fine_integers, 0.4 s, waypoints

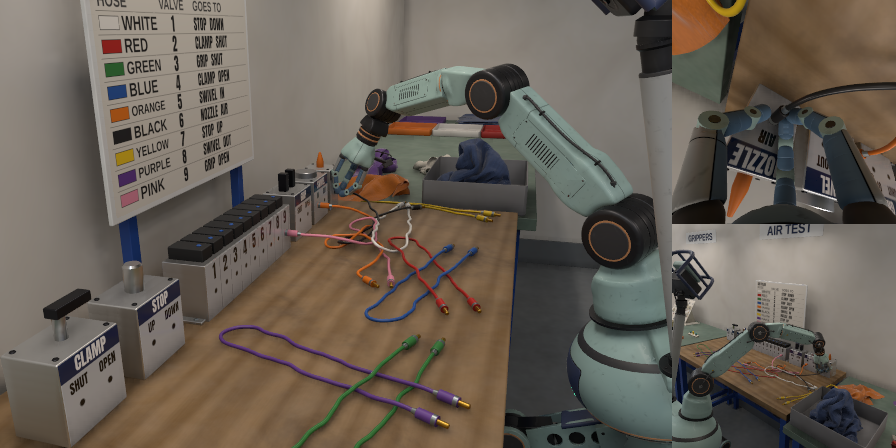R 628 -318 54, 46 3 -89, -6 100 0, 12, tips 0 -25 144, 10 6 147, -3 4 146. Base. Camera 179 1203 461, 28 -91 -30, -96 -29 -1
62805,-31840,5369,-784,26608,206,1218,0,-2533,14429,1017,606,14703,-255,443,14606,0,0,0

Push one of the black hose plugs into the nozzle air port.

63088,-31809,5226,-788,26657,204,2952,0,-3447,14495,896,364,14589,-2109,1138,15144,17,-5,3
